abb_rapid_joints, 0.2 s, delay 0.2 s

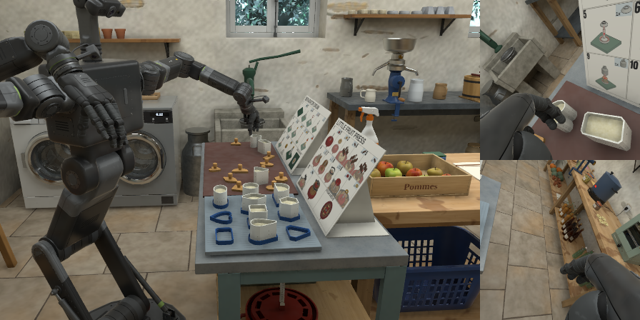R joints 138 84 -107 123 -93 84 -141, 369 -360 363, 0 0 -100, 100 0 0, 96, tips 15 -12 123, 21 106 124, 4 106 125, -13 107 122, -28 104 102. L joints 65 104 -88 95 54 -70 102, 232 718 117, 1 0 -100, 12 -99 0, 62, tips 15 -8 124, 24 -85 125, 6 -85 126, -10 -40 66, -21 -39 59. Torso joints 380. Base. Camera 1005 -965 587, -42 85 -32, 89 45 0
T_ROB_R: MoveAbsJ [138.0,84.5,-107.4,123.1,-92.7,84.0,-141.4], vmax, fine, tool0;
T_ROB_R: g_MoveTo 96.0;
T_ROB_R: Set_thumb [15.0,-12.0,123.1];
T_ROB_R: Set_index [21.1,105.6,124.2];
T_ROB_R: Set_middle [4.0,106.3,125.3];
T_ROB_R: Set_ring [-12.5,106.7,121.6];
T_ROB_R: Set_little [-28.2,104.4,102.2];
T_ROB_L: MoveAbsJ [64.9,103.9,-87.9,95.2,54.4,-70.2,102.4], vmax, fine, tool0;
T_ROB_L: g_MoveTo 61.8;
T_ROB_L: Set_thumb [14.6,-8.4,124.3];
T_ROB_L: Set_index [24.2,-85.1,125.5];
T_ROB_L: Set_middle [6.4,-85.3,125.6];
T_ROB_L: Set_ring [-9.7,-40.1,65.8];
T_ROB_L: Set_little [-21.0,-39.3,59.3];
Set_torso [380.0];
Set_base [0.0,0.0,0.0];

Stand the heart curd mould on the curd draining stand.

T_ROB_L: MoveAbsJ [64.7,93.7,-85.7,68.6,62.6,-81.3,110.0], vmax, fine, tool0;
T_ROB_L: g_MoveTo 61.6;
T_ROB_L: Set_thumb [14.7,-9.1,124.3];
T_ROB_L: Set_index [24.1,-84.4,125.4];
T_ROB_L: Set_ring [-9.8,-40.1,65.8];
T_ROB_L: Set_little [-20.7,-39.3,59.1];
Set_base [0.0,0.1,0.0];
